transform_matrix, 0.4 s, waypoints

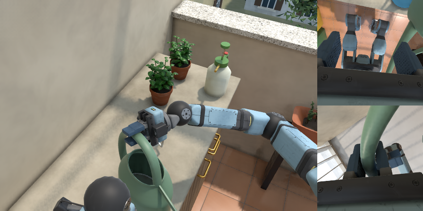R 620 -221 382, 48 88 2, -31 19 -93, 20. L 511 32 365, 0 0 -100, 0 -100 0, 94. Camera 345 221 986, 30 -67 -68, -90 -44 5
right matrix: 0.822 -0.310 0.478 0.620 -0.440 0.188 0.878 -0.221 -0.362 -0.932 0.018 0.382; gripper: 0.020
left matrix: 1.000 0.000 0.000 0.511 0.000 -1.000 0.001 0.032 0.000 -0.001 -1.000 0.365; gripper: 0.094

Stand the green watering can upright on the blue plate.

right matrix: 0.908 -0.386 0.162 0.648 -0.140 0.085 0.986 -0.141 -0.395 -0.919 0.023 0.352; gripper: 0.000
left matrix: 1.000 0.000 0.000 0.510 0.000 -1.000 0.000 0.033 0.000 0.000 -1.000 0.366
